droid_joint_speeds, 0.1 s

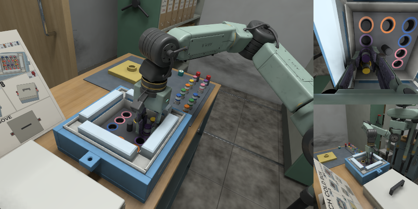R joints 48 108 -83 113 -71 89 -25, 660 80 874, 0 0 -100, 100 0 0, 28. Torso joints 580. Base. Camera 488 452 1260, 31 -75 -58, -87 -47 13

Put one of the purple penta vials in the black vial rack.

[0.00, 0.06, 0.10, -0.05, 0.09, 0.07, -0.02, 0.71, 0.001, 0.000, 0.000, 0.00]
